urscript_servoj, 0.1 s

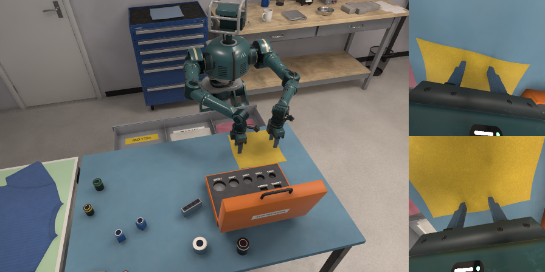R joints 94 15 -100 57 -82 85 -46, 592 -109 825, 0 0 -100, 100 -5 0, 50. L joints 87 10 -85 50 85 -92 -53, 601 85 825, 0 0 -100, 100 -5 0, 49. Torso joints 268. Base. Camera 1533 -485 1857, -71 15 -69, 23 97 -3
servoj([1.6371, 0.2609, -1.7456, 0.9881, -1.4278, 1.4770, -0.8098]) # right
rq_move(140) # right
servoj([1.5181, 0.1712, -1.4875, 0.8724, 1.4845, -1.5971, -0.9191]) # left
rq_move(141) # left
set_torso([0.268])
set_base([0.000, 0.000, 0.0000])

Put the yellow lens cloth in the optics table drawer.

servoj([1.6336, 0.2625, -1.7476, 0.9904, -1.4325, 1.4695, -0.8085]) # right
servoj([1.5143, 0.1720, -1.4888, 0.8762, 1.4803, -1.5905, -0.9149]) # left
